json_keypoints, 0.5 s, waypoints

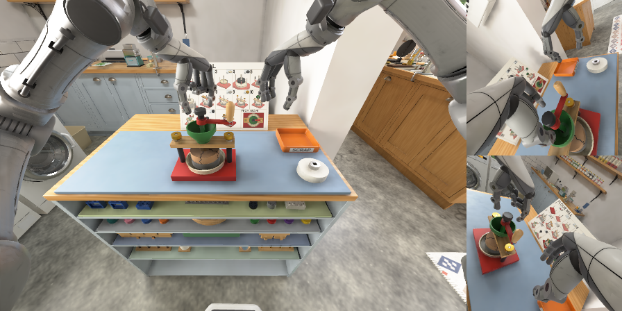R 539 -101 243, 0 0 -100, 82 57 0, 53, tips 13 16 134, 25 85 135, 6 86 135, -11 86 131. L 533 94 231, 0 0 -100, -77 64 0, 34, tips 13 -16 134, 16 -85 136, 6 -47 80, -11 -44 72. Camera 141 1 385, 77 1 -63, 2 -100 0
{"right": {"points": [538.6, -101.3, 363.1, 509.0, -121.7, 243.0, 568.8, -79.8, 243.3], "thumb": [13.0, 16.3, 133.7], "index": [24.7, 85.2, 135.3], "middle": [6.4, 85.9, 135.2], "ring": [-11.2, 86.0, 131.4]}, "left": {"points": [533.2, 93.9, 351.3, 512.2, 111.4, 231.3, 553.8, 76.7, 231.2], "thumb": [12.8, -15.6, 134.0], "index": [16.4, -85.2, 135.9], "middle": [6.4, -46.7, 80.1], "ring": [-10.8, -43.7, 71.7]}}

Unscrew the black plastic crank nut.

{"right": {"points": [538.7, -101.1, 363.0, 509.1, -121.7, 242.9, 569.1, -79.6, 243.2], "thumb": [12.6, 16.2, 133.7], "index": [24.7, 85.4, 135.3], "middle": [6.4, 86.5, 135.4], "ring": [-11.3, 86.1, 131.3]}, "left": {"points": [533.9, 91.7, 340.4, 512.9, 109.1, 220.4, 554.6, 74.3, 220.3], "thumb": [13.0, -15.5, 134.0], "index": [16.4, -85.4, 135.9], "middle": [6.4, -46.8, 79.6], "ring": [-10.8, -43.7, 71.8]}}
